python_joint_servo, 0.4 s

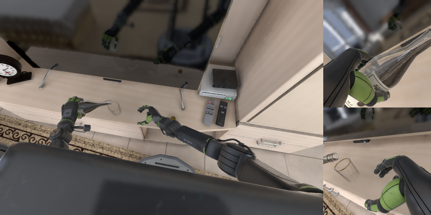R joints 29 0 -81 47 -138 -7 -118, 399 187 74, -15 83 -55, 98 17 0, 61, tips 15 9 125, 24 85 126, 6 85 125, -10 40 66, -21 39 60. L joints -16 15 28 76 116 -15 -98, 387 507 101, 55 16 -82, -78 -25 -57, 56, tips 17 -11 124, 20 -83 125, 3 -82 126, -13 -83 122, -28 -89 109. Torso joints 207. Camera 84 14 810, 47 8 -88, 17 -98 0
right.servo_j([0.498, -0.002, -1.407, 0.818, -2.414, -0.124, -2.065])
right.gripper.move(0.061)
right.move_thumb(0.015, 0.009, 0.125)
right.move_index(0.024, 0.085, 0.126)
right.move_middle(0.006, 0.085, 0.125)
right.move_ring(-0.010, 0.040, 0.066)
right.move_little(-0.021, 0.039, 0.060)
left.servo_j([-0.281, 0.265, 0.495, 1.327, 2.027, -0.259, -1.719])
left.gripper.move(0.056)
left.move_thumb(0.017, -0.011, 0.124)
left.move_index(0.020, -0.083, 0.125)
left.move_middle(0.003, -0.082, 0.126)
left.move_ring(-0.013, -0.083, 0.122)
left.move_little(-0.028, -0.089, 0.109)
torso.move(0.207)

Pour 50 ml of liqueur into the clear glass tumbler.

right.move_thumb(0.015, 0.008, 0.125)
right.move_little(-0.021, 0.039, 0.059)
left.servo_j([-0.290, 0.270, 0.488, 1.340, 2.025, -0.250, -1.707])
left.gripper.move(0.042)
left.move_thumb(0.021, -0.068, 0.101)
left.move_index(0.020, -0.049, 0.117)
left.move_middle(0.004, -0.063, 0.121)
left.move_ring(-0.012, -0.076, 0.120)
left.move_little(-0.028, -0.088, 0.110)
